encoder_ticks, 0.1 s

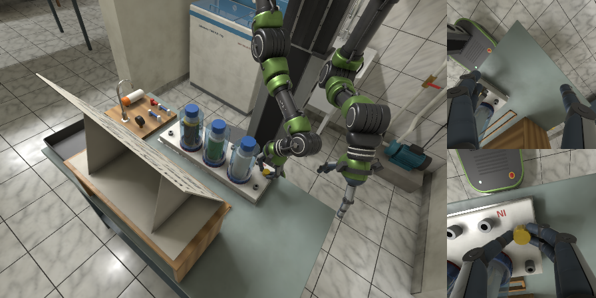R joints -58 34 36 -17 -106 -26, 362 177 59, -1 0 -100, 8 100 0, 19, tips 0 -20 145, 12 16 146, -12 17 146. L joints 24 -13 123 -10 -71 -164, 400 383 207, 0 0 -100, 77 64 0, 126, tips 0 75 145, 12 -73 147, -12 -73 147. Torso joints 783. Base. Camera 907 275 750, -57 -32 -76, -60 79 12
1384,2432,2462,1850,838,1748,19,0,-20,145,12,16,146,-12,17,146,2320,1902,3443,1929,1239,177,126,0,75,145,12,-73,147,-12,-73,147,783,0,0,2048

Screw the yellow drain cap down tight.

1404,2463,2406,1947,829,1900,4,0,-3,139,12,5,142,-12,7,142,2320,1903,3442,1929,1238,177,126,0,74,145,12,-73,147,-12,-73,147,783,0,0,2048
